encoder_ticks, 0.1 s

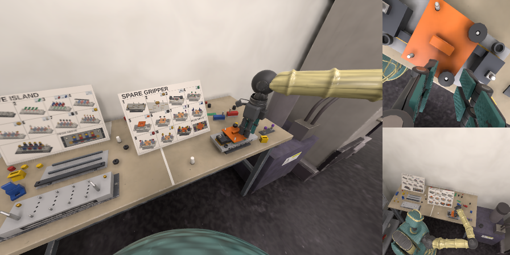R joints 137 55 51 121 -67 -79 -165, 608 -263 107, 0 0 -100, 64 -76 0, 37. Torso joints 502. Base. Camera 136 0 502, 78 1 -63, 1 -100 0
3611,2671,2626,3422,1285,1145,166,37,502,0,0,2048

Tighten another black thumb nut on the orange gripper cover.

3601,2672,2621,3427,1273,1157,147,0,502,0,0,2048
